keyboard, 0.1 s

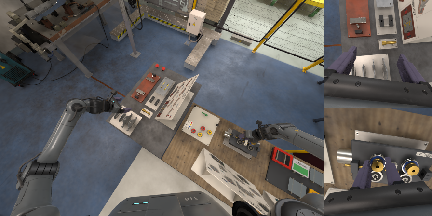R 612 836 91, 0 100 0, 98 0 -22, 34. L -256 681 290, 38 83 40, 69 3 -72, 94. Camera 931, 0 93 36, 100 0 0

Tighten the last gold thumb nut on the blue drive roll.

R> q12
